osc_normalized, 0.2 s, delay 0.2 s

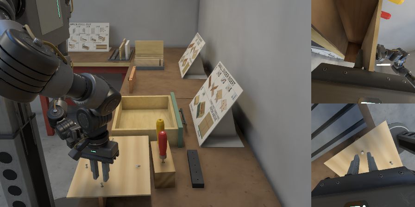R 352 -365 929, 0 0 -100, -96 28 0, 24. L 269 -172 888, 69 -73 0, 0 0 100, 5. Base. Camera 530 -995 1469, -1 91 -42, 100 2 0

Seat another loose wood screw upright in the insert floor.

[0.007, 0.084, 0.025, 0.013, -0.015, 0.572, 0.72, 0.000, 0.000, 0.000, 0.000, 0.000, 0.000, 1.00, 0.000, 0.000, 0.000]
